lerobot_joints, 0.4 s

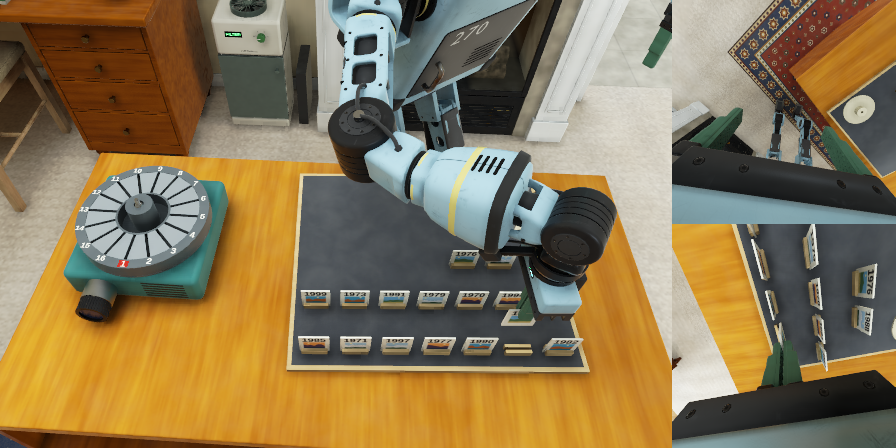R joints 102 44 -71 70 -101 98 -32, 599 -367 134, 0 0 -100, -83 56 0, 2. L joints 124 37 -75 114 107 -106 80, 407 145 284, 0 0 -100, 0 -100 0, 110. Torso joints 442. Base. Camera 736 -804 818, -50 34 -80, 56 83 0
{"right_j1.pos": 102.4, "right_j2.pos": 44.4, "right_j3.pos": -71.2, "right_j4.pos": 70.5, "right_j5.pos": -100.9, "right_j6.pos": 98.3, "right_j7.pos": -32.1, "right_grip.pos": 2, "left_j1.pos": 123.7, "left_j2.pos": 37.0, "left_j3.pos": -75.1, "left_j4.pos": 113.6, "left_j5.pos": 107.4, "left_j6.pos": -105.7, "left_j7.pos": 80.2, "left_grip.pos": 100, "t1.pos": 442.0, "forward.pos": 0.0, "left.pos": 0.0, "turn_left.pos": 0.0}

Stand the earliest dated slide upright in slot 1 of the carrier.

{"right_j1.pos": 103.3, "right_j2.pos": 45.4, "right_j3.pos": -70.8, "right_j4.pos": 72.0, "right_j5.pos": -100.2, "right_j6.pos": 99.9, "right_j7.pos": -31.6, "right_grip.pos": 0, "left_j1.pos": 123.7, "left_j2.pos": 37.0, "left_j3.pos": -75.1, "left_j4.pos": 113.6, "left_j5.pos": 107.4, "left_j6.pos": -105.7, "left_j7.pos": 80.2, "left_grip.pos": 100, "t1.pos": 442.0, "forward.pos": -0.1, "left.pos": -0.1, "turn_left.pos": 0.0}
